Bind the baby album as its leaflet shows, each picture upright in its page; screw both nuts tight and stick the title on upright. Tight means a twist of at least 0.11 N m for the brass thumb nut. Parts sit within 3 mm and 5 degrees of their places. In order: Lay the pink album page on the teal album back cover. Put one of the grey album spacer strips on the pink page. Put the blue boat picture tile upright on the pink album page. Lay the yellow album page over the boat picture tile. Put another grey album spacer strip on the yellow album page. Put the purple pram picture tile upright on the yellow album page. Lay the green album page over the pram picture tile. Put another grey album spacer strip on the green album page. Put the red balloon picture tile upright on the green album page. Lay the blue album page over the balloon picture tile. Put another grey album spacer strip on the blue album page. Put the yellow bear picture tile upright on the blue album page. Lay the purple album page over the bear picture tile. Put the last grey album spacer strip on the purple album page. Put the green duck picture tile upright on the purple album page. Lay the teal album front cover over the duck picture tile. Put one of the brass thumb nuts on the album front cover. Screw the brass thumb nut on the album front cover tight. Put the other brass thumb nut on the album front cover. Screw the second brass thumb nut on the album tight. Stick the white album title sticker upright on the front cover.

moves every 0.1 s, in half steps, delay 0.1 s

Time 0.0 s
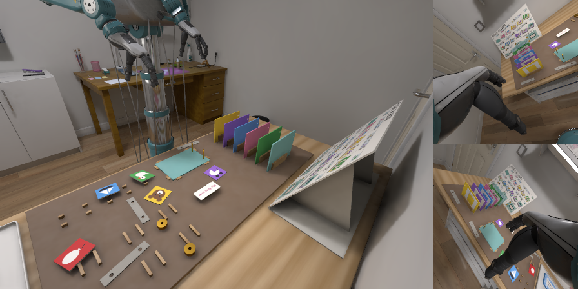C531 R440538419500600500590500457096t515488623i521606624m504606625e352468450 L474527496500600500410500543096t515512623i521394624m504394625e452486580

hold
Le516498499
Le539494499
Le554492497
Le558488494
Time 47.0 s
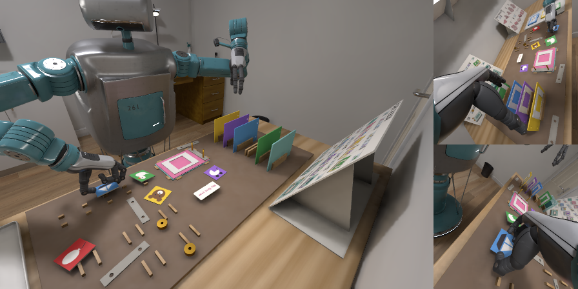C531 R426599356500600500579500562031t515515610i515579611m506544568e340546350 L521547447500600500491500600096t515512623i521394624m504394625e531545525

hold
Rm500500497
hold
hold
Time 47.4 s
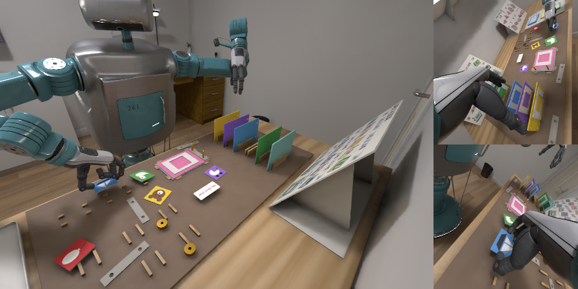C531 R426596356500600500579500562031t515515610i516579611m506544564e339546350 L521547447500600500491500600096t515512623i521394624m504394625e531545525

R522496517502498503500t501506499m500501499
R545492533504496507500e549510476
R566490548505494508500e575514469
R579492559505494508500e592518470
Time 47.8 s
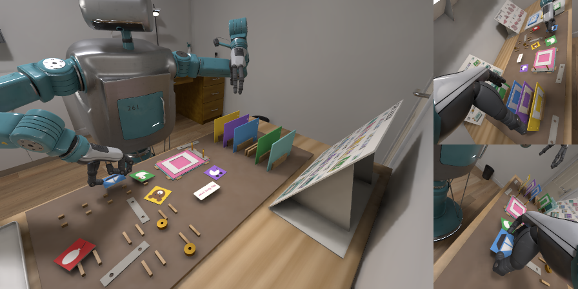C531 R432595361496600502577502563032t515515610i516579611m506545563e345547347 L521547447500600500491500600096t515512623i521394624m504394625e531545525

R585494565505496508500
R585496565503496508500
R585498565503496508500
R585500565505496508500
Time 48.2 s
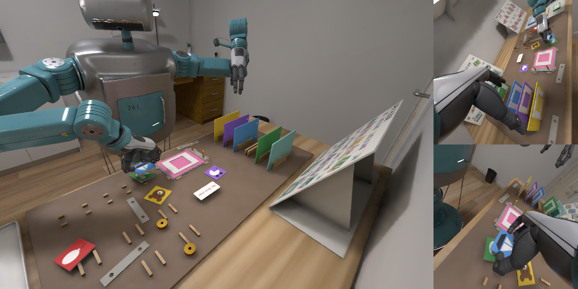C531 R450594375489599505575505566032t515515610i516579611m506545563e367551342 L521547447500600500491500600096t515512623i521394624m504394625e531545525

R585506565505496508500
R581510562504494507500e607506516
R566516548504496507500e584504518
R545518533503498505500
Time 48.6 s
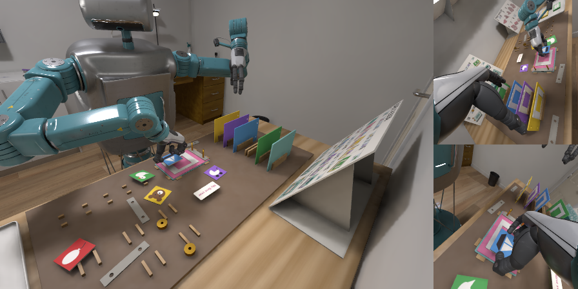C531 R467595389482598508572507569032t515515610i516579611m506545563e391554344 L521547447500600500491500600096t515512623i521394624m504394625e531545525

R522514517501498502500
hold
R501500502
hold
R500500500503500501500
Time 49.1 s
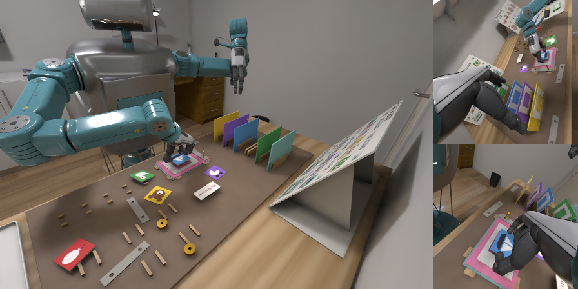C531 R472597392480598508571508570032t515515610i516579611m506545563e399555347 L521547447500600500491500600096t515512623i521394624m504394625e531545525

R500502500507500507500
R502504499510500512500
R504506500516500518500
R504508500517500520500
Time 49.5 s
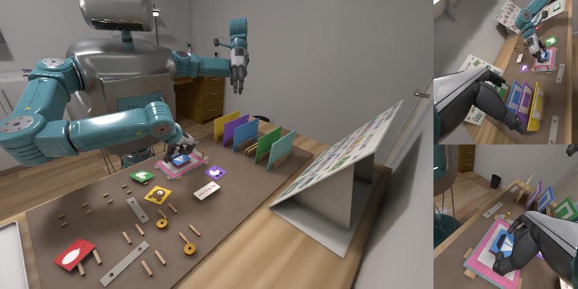C531 R472598392476596513570509570032t515515610i516579611m506545563e400556347 L521547447500600500491500600096t515512623i521394624m504394625e531545525

R503510501514500515500
R502510499508500509500
R501508497
R501504497
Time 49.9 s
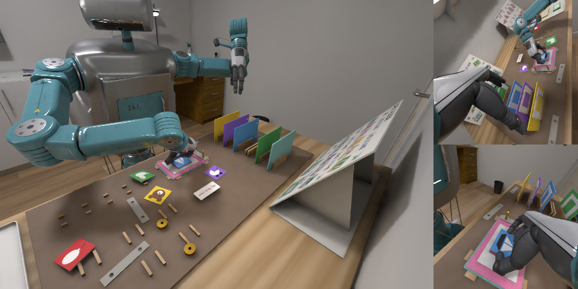C531 R472599393465591522569509571032t515515610i516579611m506545563e404558350 L521547447500600500491500600096t515512623i521394624m504394625e531545525

R502502499
hold
hold
R500498500t501505499i500497500
R500494500t500502500i500499500
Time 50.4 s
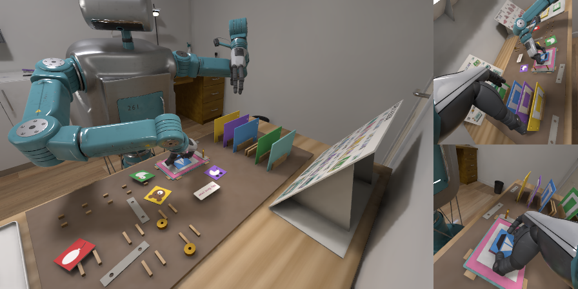C531 R472600392465591522569509571032t515514610i516578611m506545563e405558350 L521547447500600500491500600096t515512623i521394624m504394625e531545525

R500488500t500499501i500500501
R500480500t499499502i500501502
R500466500t499499503i500502504
R500454500t500499502
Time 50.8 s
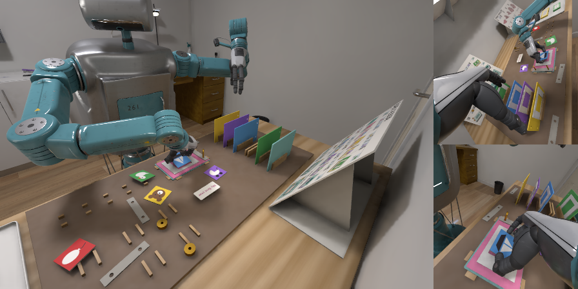C531 R472596392465591522569509571034t515513612i516580613m506545563e405557350 L521547447500600500491500600096t515512623i521394624m504394625e531545525

R500454500t500498502i500502502m500499504
R500462500m500499506e504476495
R500480500t500498501i499502500
Rm500500506
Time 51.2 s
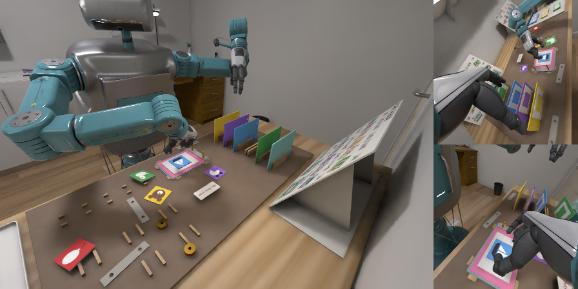C531 R472588392465591522569510571036t515512614i516582615m506544567e405552349 L521547447500600500491500600096t515512623i521394624m504394625e531545525

R500500500t500499500i500501500m500500506
hold
Rt500502496i500498496m500500503
R500500500t501508492i501492492
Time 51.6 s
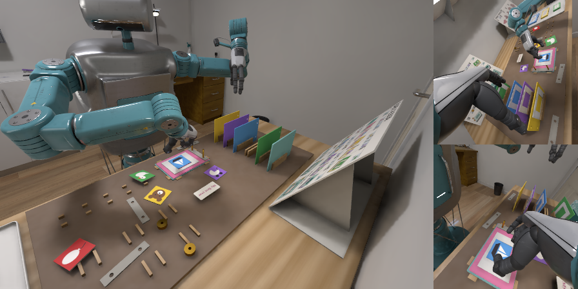C531 R472587392465591522569510571037t515511614i515583615m506544573e405552348 L521547447500600500491500600096t515512623i521394624m504394625e531545525

Rt502512493i502489493
Rt502511495i502489496
Rt501509498i501491499
Rt501508499i501488500
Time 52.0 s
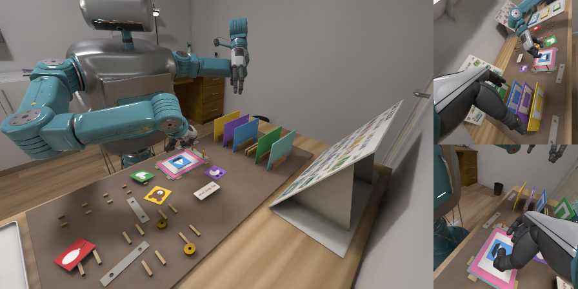C531 R472587392465591522569510571020t517522607i517571608m506544574e405552348 L521547447500600500491500600096t515512623i521394624m504394625e531545525

Rt501506500i501490500
Rt501505500i501495500
Rt500506500i500497500
Rt499499500i500498499
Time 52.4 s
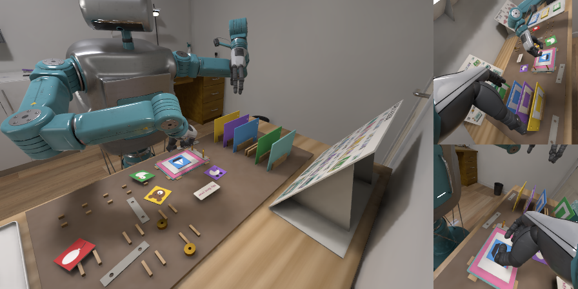C531 R472587392465591522569510571007t518530606i518561608m506544574e405552348 L521547447500600500491500600096t515512623i521394624m504394625e531545525

Rt500501498i501492497m500500498
Rt501500500i500499500m500500501
Rt501503500m500500501
Rt500501500i500501501m500500501
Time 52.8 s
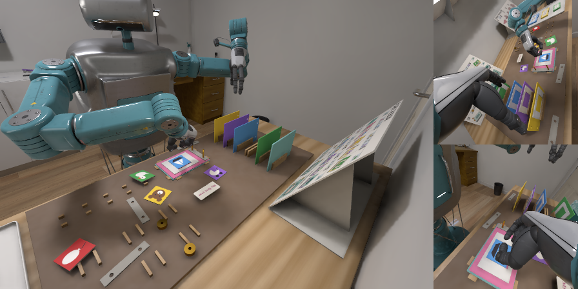C531 R472587392465591522569510571003t518532606i519557607m506543573e405552348 L521547447500600500491500600096t515512623i521394624m504394625e531545525

Rt500505498i501495498m500500498
R495506503496500493500t500501500i500499500m500501500
R489516509490500485500t500501501i500502501m500500501
R483526515486500478500i499504501
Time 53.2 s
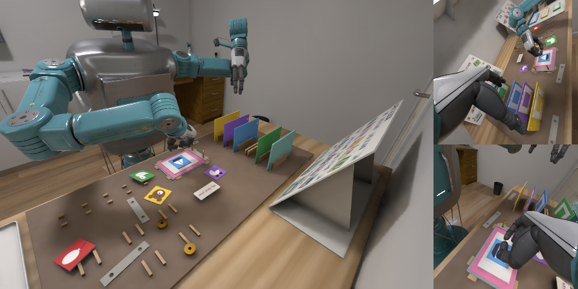C531 R472589393468593520570509571000t518535605i519556607m506544573e405552348 L521547447500600500491500600096t515512623i521394624m504394625e531545525

R480530517483500473500
R478532518481498469500
R479532520481498469500
R481530519484500475500
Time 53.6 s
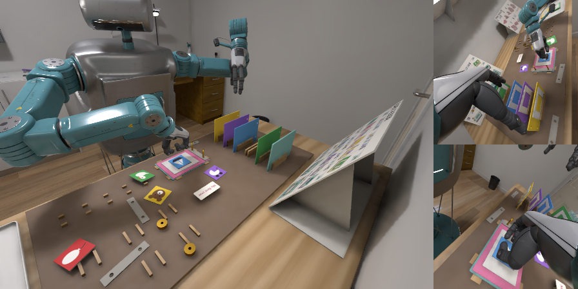C531 R468595396488599507570503571002t518534607i518559607m506543575e395555345 L521547447500600500491500600096t515512623i521394624m504394625e531545525

R485526514488500481500
R493520507494500490500
R498516501
R502510496499500498500
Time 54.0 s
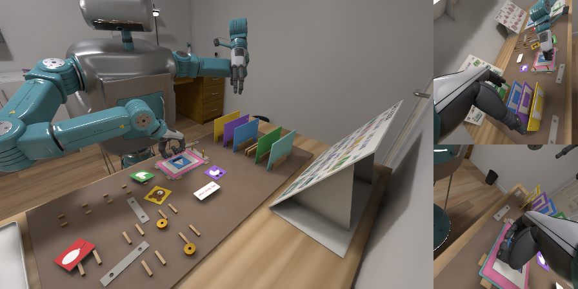C531 R466600398499600500571500571002t518534607i518560607m506543575e389558345 L521547447500600500491500600096t515512623i521394624m504394625e531545525

R506504494
R509500492
R509500492
R507498493
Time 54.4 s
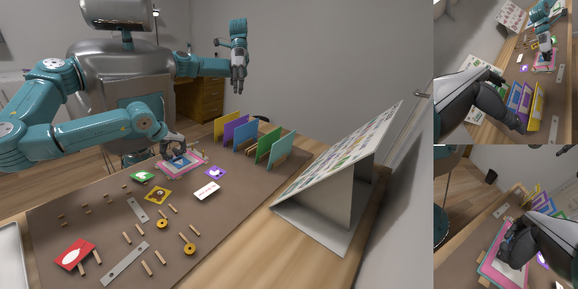C531 R467601397500600500571500571002t518534607i518560607m506543575e389558345 L521547447500600500491500600096t515512623i521394624m504394625e531545525

R505494492
R504478495e504482495
R502462499
R500452500
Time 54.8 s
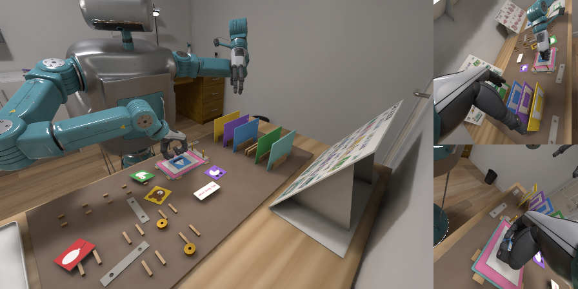C531 R469598396500600500571500571002t518534607i518559607m506543575e390557345 L521547447500600500491500600096t515512623i521394624m504394625e531545525

R500452500
R500470500
R500488500
hold
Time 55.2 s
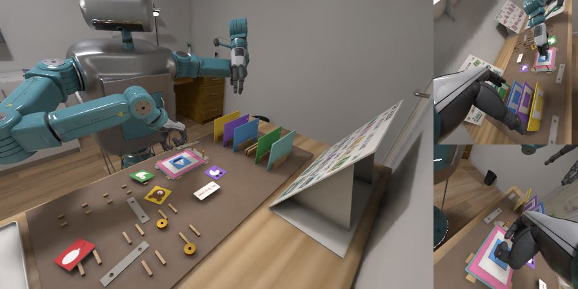C531 R469590396500600500571500571002t518534607i518559607m506543575e391552344 L521547447500600500491500600096t515512623i521394624m504394625e531545525

hold
Rt500497500i500503501
Rt499492500i499508500
Rt498487500i498513500
Rt497486501i498514500
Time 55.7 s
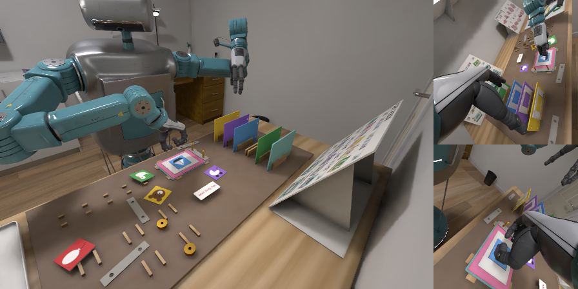C531 R468590396500600500571500571009t517530606i518564608m506543575e391552344 L521547447500600500491500600096t515512623i521394624m504394625e531545525

hold
Rt500495500
hold
Rt500499499
R502504499t500499500
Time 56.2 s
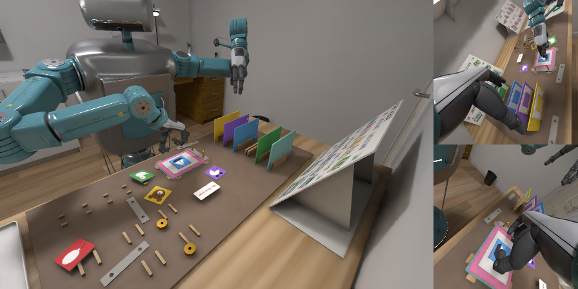C531 R468590396500600500571500571027t516518607i516576608m506543575e391552344 L521547447500600500491500600096t515512623i521394624m504394625e531545525

R508520486
R512536474
R514544470
R514542473
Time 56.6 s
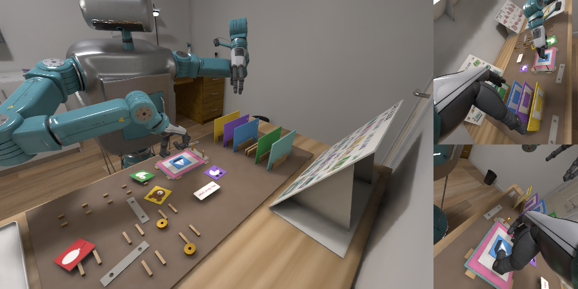C531 R470594393500600500571500571027t516517607i516576608m506543575e391554344 L521547447500600500491500600096t515512623i521394624m504394625e531545525

R508532483500500500500
R506520494
R507510503
R507504507
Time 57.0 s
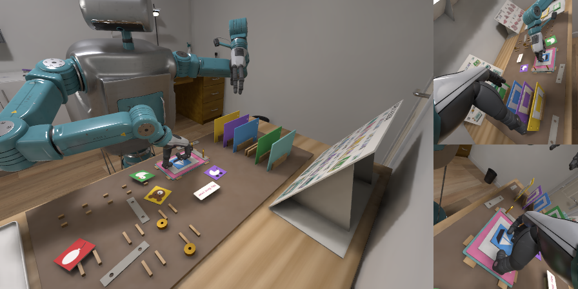C531 R472601389500600500571500571027t516517607i516576608m506543575e391558345 L521547447500600500491500600096t515512623i521394624m504394625e531545525

R508502509
R508498509
R505482504i500502501
R501464502i500502500
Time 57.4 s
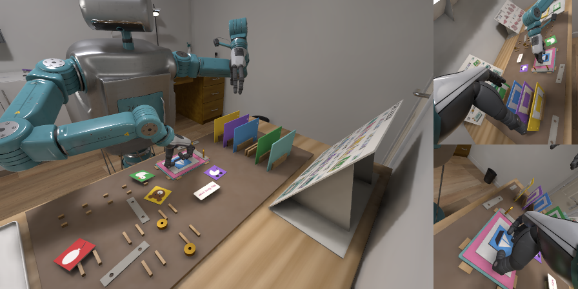C531 R474601391500600500571500571027t516517607i516575607m506543575e393558345 L521547447500600500491500600096t515512623i521394624m504394625e531545525

R500450500i500501500e504470495
R499448498e504468495
R500466500i500499500
hold
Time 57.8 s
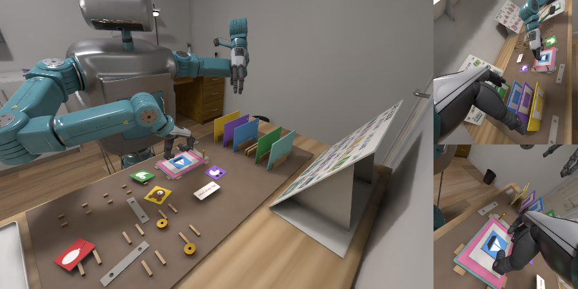C531 R474593391500600500571500571028t516517607i516577608m506543575e393553345 L521547447500600500491500600096t515512623i521394624m504394625e531545525

R500500500
hold
Rt500504500i500497500
Rt501509500i501492500
Rt501512499i501488500
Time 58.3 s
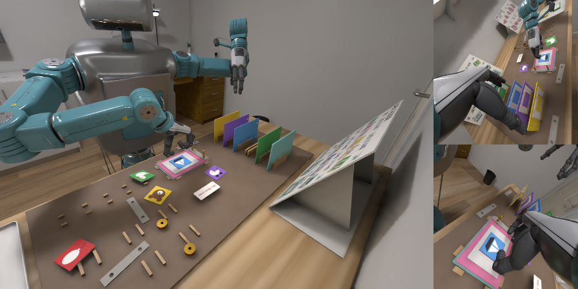C531 R474590391500600500571500571027t516517607i516576608m506543575e394552344 L521547447500600500491500600096t515512623i521394624m504394625e531545525

Rt501510499i501488500
Ri501495500
Rt501503500i501495500
Rt501504500i501496500
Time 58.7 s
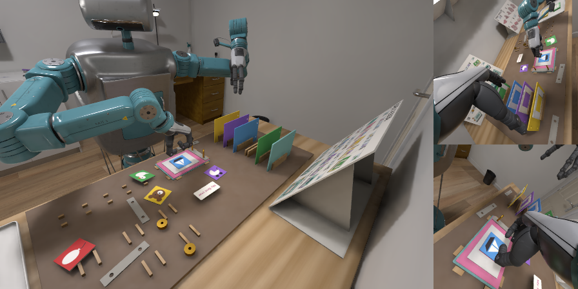C531 R474591391500600500571500571009t517529606i518563608m506543575e394552344 L521547447500600500491500600096t515512623i521394624m504394625e531545525

Rt500498500i500497499m500500499
Rt500502498i501492497m500500497
Rt500501500i500499500m500500499
Rt500503501m500500501
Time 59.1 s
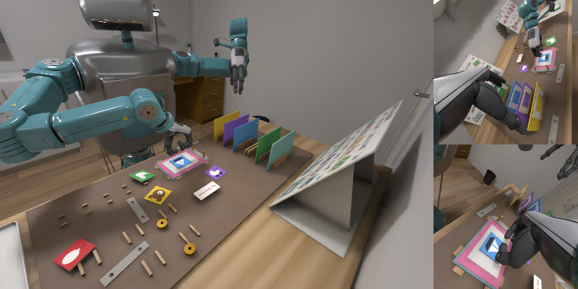C531 R474591391500600500571500571006t518531606i518559607m506543574e394552344 L521547447500600500491500600096t515512623i521394624m504394625e531545525

Rt500502500i500499500m500500501
R498502501t500502500i500502500m500500501
R489514512
R479530523
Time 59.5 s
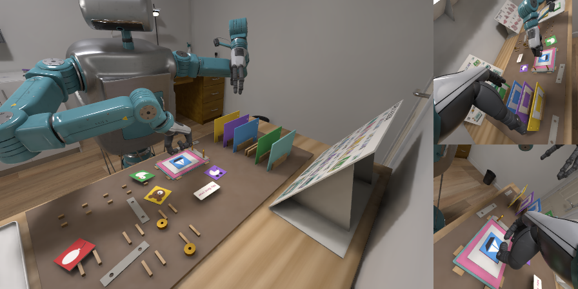C531 R474591391500600500571500571001t518534606i519558607m506543574e394552344 L521547447500600500491500600096t515512623i521394624m504394625e531545525

R471538530
R472538531
R481534522
R492526510
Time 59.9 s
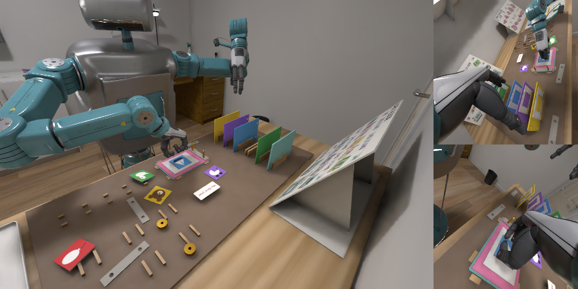C531 R468598396500600500571500571002t518534606i519560607m506543574e390556345 L521547447500600500491500600096t515512623i521394624m504394625e531545525

R502514499
R506506494
R507502493
R507500493
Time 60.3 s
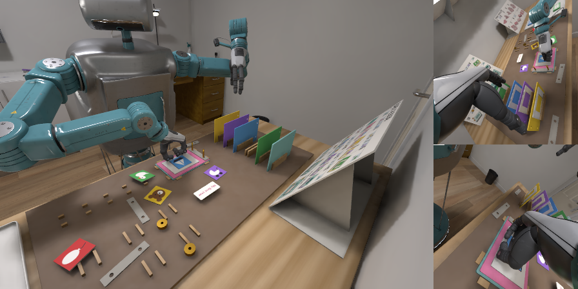C531 R468602397500600500571500571002t518534606i519560607m506543574e390558345 L521547447500600500491500600096t515512623i521394624m504394625e531545525

R507498493
R506492494
R502476496
R500462500
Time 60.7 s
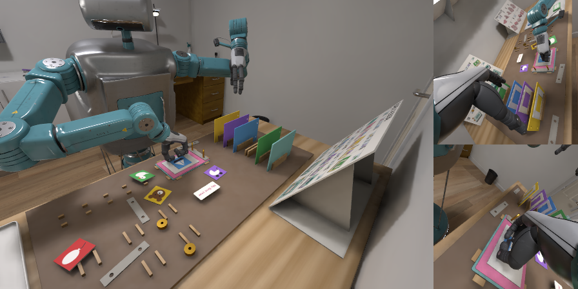C531 R469601396500600500571500571002t518534606i519560607m506543574e390558345 L521547447500600500491500600096t515512623i521394624m504394625e531545525

R498452501
R497452502
R497470502
R498490501
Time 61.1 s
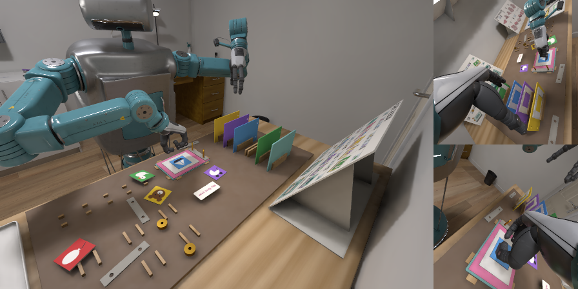C531 R469592396500600500571500571002t518534606i519560607m506543574e391554344 L521547447500600500491500600096t515512623i521394624m504394625e531545525

hold
hold
Ri499500501
Rt500497505i499504507m500500504
Rt500485514i498518516m499504521
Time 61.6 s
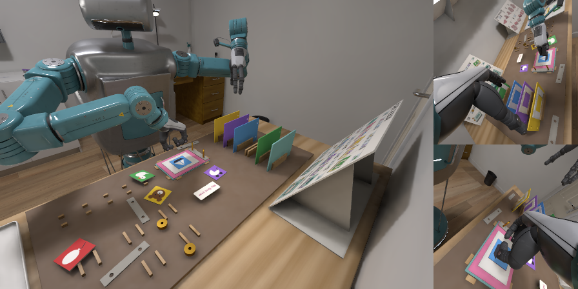C531 R469590396500600500571500571002t518534606i518560608m506543574e391553344 L521547447500600500491500600096t515512623i521394624m504394625e531545525

Rt500469518i498533517m497525543
Rt499462513i502537510m498548545
Rt499468504i505528501m499558530
Rt498482499
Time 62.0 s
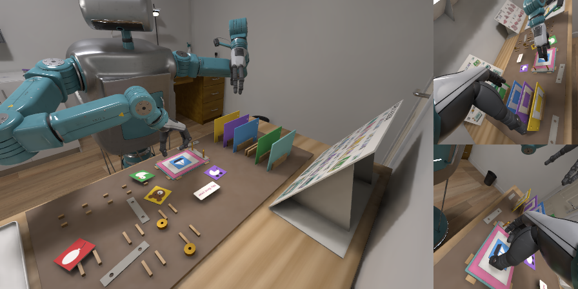C531 R469590396500600500571500571055t518507624i516592627m504563615e391553344 L521547447500600500491500600096t515512623i521394624m504394625e531545525

Rt498491498m500522501
hold
hold
R502476499t500508501i500496501m500496499e505480497 L524496504
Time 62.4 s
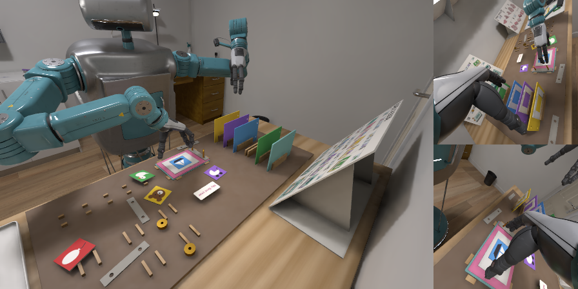C531 R469590396500600500571500571096t515488623i521605624m504606626e391553344 L521547447500600500491500600096t515512623i521394624m504394625e531545525

R502450499t500514502i500491501m500490500 L549494507
R500426500t500514501i500488501m500489500 L575498510
R500410500t500512500i500488500m500488500 L586504510
R500402500t500510500i500489500m500488500 L576506509
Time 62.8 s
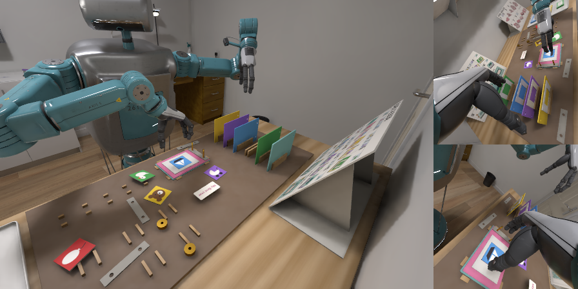C531 R469578396500600500571500571079t515501625i521594626m504596625e393547343 L533547448499600500491500600096t515512623i521394624m504394625e531545526

R501406502t500512500i500489500m500488500 L556506507
R499424503t500513500i500489500m500488500 L529504505
R500446500t500511500i500489500m500488500e509462504
R500472500t500510500i500489500m500488500e504478502
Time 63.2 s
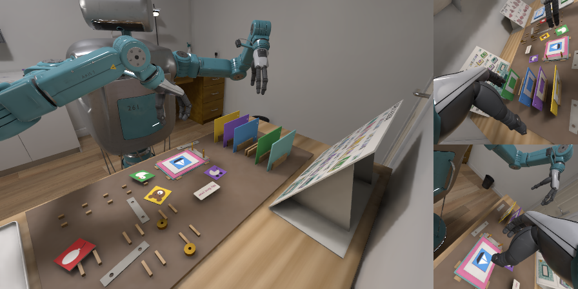C531 R469560396500600500571500571051t515515625i521581626m504582625e396538344 L543548450499600500491500600096t515512623i521394624m504394625e530545527

R500490500t500509500i500488500m500488500
R500500500t500508500i500494500m500495500
Rt500503500i500494500m500495500
Rt500499500i500498500m500499500
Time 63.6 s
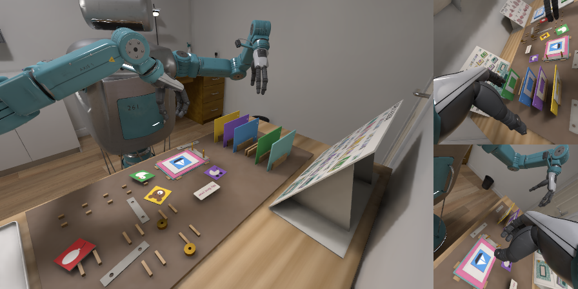C531 R469558396500600500571500571029t515525625i521569626m504570625e396535344 L543548450500600500491500600096t515512623i521394624m504394625e530545527

Rt500506498i500493498m500496499
R502504499501502502500t500501500i500498500m500499500
R504508500499508503500t500507498i500495499m500498499
R507514500500514504500t501510498i500494499m500497499 L502500499
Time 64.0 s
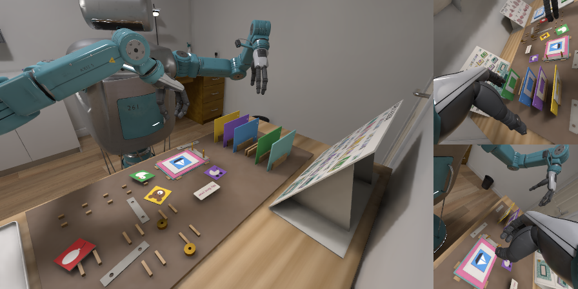C531 R469558396499600500572500570023t515528624i521565625m504567625e396535344 L543548450500600500491500600096t515512623i521394624m504394625e530545527

R512522500500520504500t500499500i500502500m500499500
R515530498501528506500t500496501e508514502 L500500500
R518534498501534506500e511518503
R522536501501538506500e511518503
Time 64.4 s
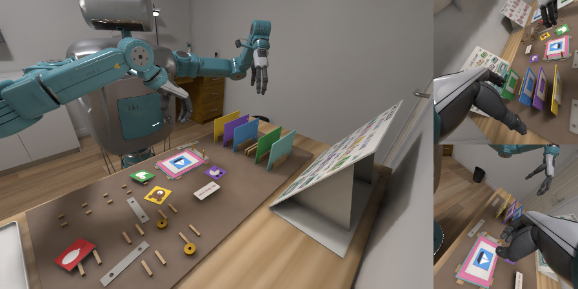C531 R472564396495600501583504556022t515529624i521565625m504566625e397537344 L543548450500600500491500600096t515512623i521394624m504394625e530545527

R524540501502544503500e512518504
R527544505506548501500
R529544505509550499500
R531542509511552495500
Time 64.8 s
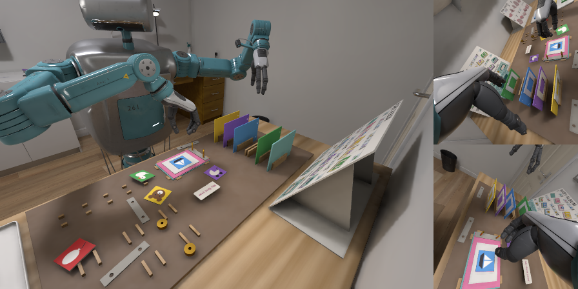C531 R477573396493600507596505526024t515527624i521566625m504566625e400541345 L543548450500600500491500600096t515512623i521394624m504394625e530545527

R534538512514552492500
R536536515516552488500e513526509
R535530518520550483500e509524506
R534524524525548480500e510526508
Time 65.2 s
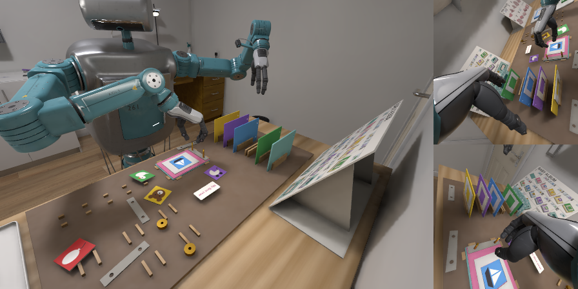C531 R485581400505598518599497488024t515527624i521566625m504566625e403546347 L543548450500600500491500600096t515512623i521394624m504394625e530545527

R531520528528546477500e511530510
R530512533532540475500e511528510
R525506536535536476500e511528510
R521500537536532475500e509526511
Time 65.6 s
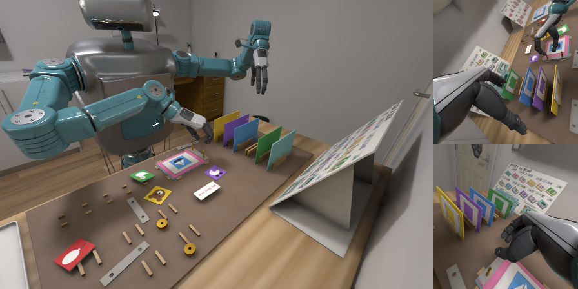C531 R492584407528590534589488456024t515527624i521566625m504566625e405552348 L543548450500600500491500600096t515512623i521394624m504394625e530545527

R517494539538526474500e508524509
R513490539539522476500e508524509
R509490537537518479500e506522510
R503486536535514480500e505520508
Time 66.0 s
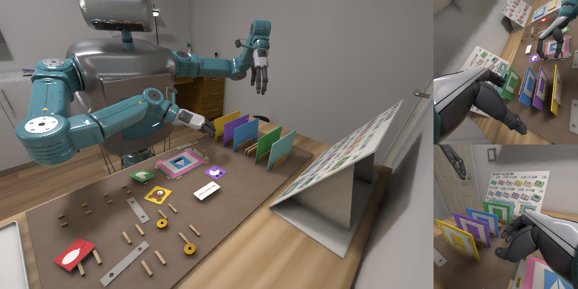C531 R496582416550571549577489437024t515527624i521566625m504566625e407557351 L543548450500600500491500600096t515512623i521394624m504394625e530546527

R501486532532510483500e504518507
R500488526528506485500e504514507
R499488522523504488500e501510506
R497492518516504492500e501510506
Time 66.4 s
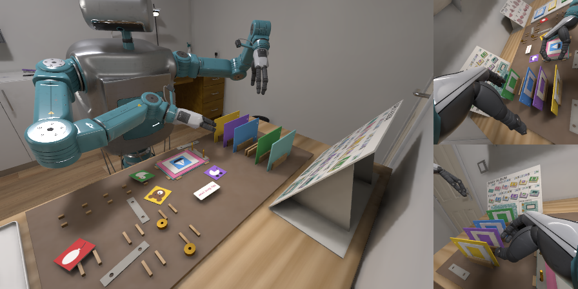C531 R497578422561552560572495431024t515527624i521566625m504566625e408561352 L543548450500600500491500600096t515512623i521394624m504394625e530546527

R499494513511502495500e502506503
Re501504502
R500500500502500499500
R500500500
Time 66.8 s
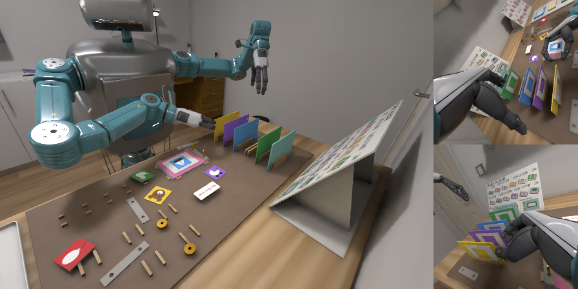C531 R497577425564546562571498429024t515527624i521566625m504566625e409562353 L543548450500600500491500600096t515512623i521394624m504394625e530545527

hold
hold
R514510515
R527520528e532516525
R532524532e534516528
